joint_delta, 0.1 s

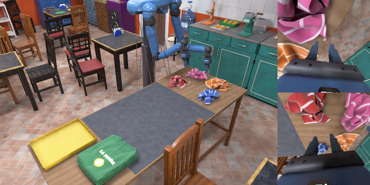R joints -22 6 123 -5 -115 17, 454 -84 1014, 24 1 -97, -4 100 0, 40. L joints 0 14 86 -1 -93 6, 547 220 869, 11 1 -99, -12 99 0, 36. Torso joints 756. Base. Camera 1390 -1817 1981, -57 61 -56, 75 67 -3

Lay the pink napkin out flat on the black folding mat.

L501497482500520499500 B500500500
